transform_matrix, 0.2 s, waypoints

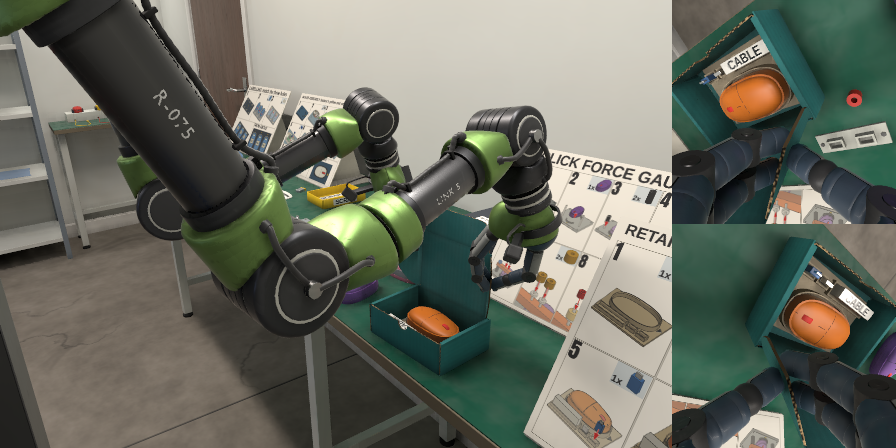R 595 -11 137, -11 41 -91, -76 56 34, 0, tips 0 -8 144, 12 5 145, -12 8 146. L 546 169 137, 12 -40 -91, 36 87 -34, 0, tips 0 9 144, 12 -4 145, -12 -6 146. Base. Camera 154 -615 505, 30 89 -35, 94 -33 -5
right matrix: -0.644 -0.757 -0.107 0.595 -0.724 0.558 0.405 -0.011 -0.247 0.339 -0.908 0.137; gripper: 0.000; thumb: 0.000 -0.008 0.144; index: 0.012 0.005 0.145; middle: -0.012 0.008 0.146
left matrix: -0.925 0.361 0.116 0.546 0.288 0.868 -0.405 0.169 -0.247 -0.341 -0.907 0.137; gripper: 0.000; thumb: 0.000 0.009 0.144; index: 0.012 -0.004 0.145; middle: -0.012 -0.006 0.146
base: 0.000 0.000 0.000

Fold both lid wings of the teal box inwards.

right matrix: -0.897 -0.433 0.088 0.586 -0.363 0.835 0.414 -0.001 -0.252 0.339 -0.906 0.137; thumb: 0.000 0.002 0.140; index: 0.012 -0.001 0.142; middle: -0.012 -0.001 0.142
left matrix: -0.956 -0.059 0.286 0.543 -0.151 0.938 -0.311 0.155 -0.250 -0.341 -0.906 0.137; thumb: 0.000 0.001 0.140; index: 0.012 0.000 0.143; middle: -0.012 0.002 0.142
base: 0.000 -0.001 -0.001
